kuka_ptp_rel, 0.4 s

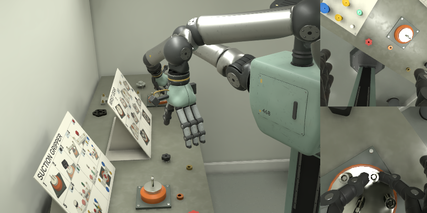R joints -19 109 -66 56 -38 35 -52, 14 -917 45, -43 -21 -88, -52 85 5, 11, tips 0 -15 145, 23 78 145, 0 13 146, -23 89 140. L joints 148 -4 -121 85 -59 60 -91, 482 -54 325, 0 0 -100, 0 -100 0, 126, tips 0 76 145, 23 -74 147, 0 -74 147, -23 -74 147. Torso joints 694. Base. Camera 997 741 826, -45 -79 -41, -86 51 -5

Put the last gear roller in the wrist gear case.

R: PTP_REL {A1 0.17, A2 0.11, A3 -0.11, A4 0.26, A5 0.01, A6 -0.13, A7 0.08}
R: GRIP(23.9)
R: SET_thumb({thumb_x 0.0, thumb_y -12.7, thumb_z 2.6})
R: SET_middle({middle_x 0.0, middle_y 17.1, middle_z 3.4})
L: PTP_REL {A1 0.01, A2 0.04, A3 0.02, A4 0.05, A5 0.00, A6 -0.02, A7 0.01}
